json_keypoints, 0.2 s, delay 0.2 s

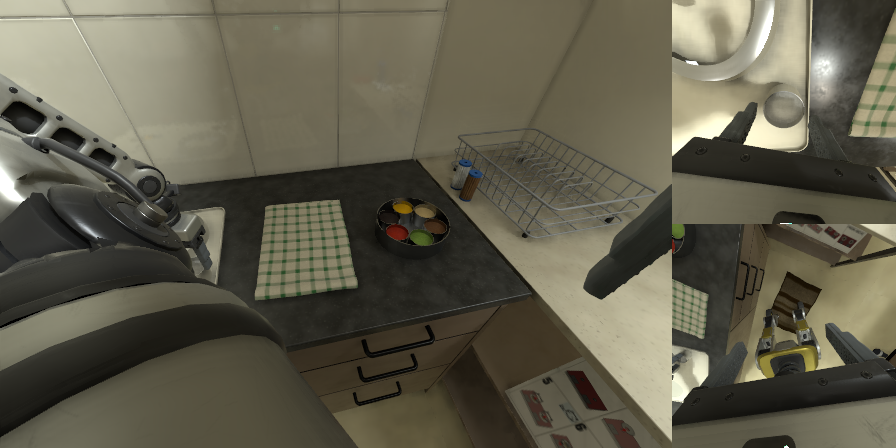R 276 -49 1238, 0 0 -100, 0 -100 0, 110. L 110 531 926, 0 0 -100, 67 -75 0, 72. Base. Head 46 43. Camera 98 60 1363, 51 52 -68, 72 -70 0
{"right": {"points": [276.3, -49.4, 1358.1, 276.3, 15.6, 1238.1, 276.3, -114.4, 1238.1]}, "left": {"points": [109.5, 531.2, 1046.0, 140.3, 496.8, 926.0, 79.0, 565.4, 925.9]}, "base": [0.0, 0.0, 0.000], "head": [0.800, 0.752]}

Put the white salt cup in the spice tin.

{"right": {"points": [276.2, -49.6, 1358.1, 276.2, 15.4, 1238.1, 276.2, -114.6, 1238.1]}, "left": {"points": [109.2, 530.8, 1034.8, 140.1, 496.6, 914.8, 78.7, 565.2, 914.7]}}
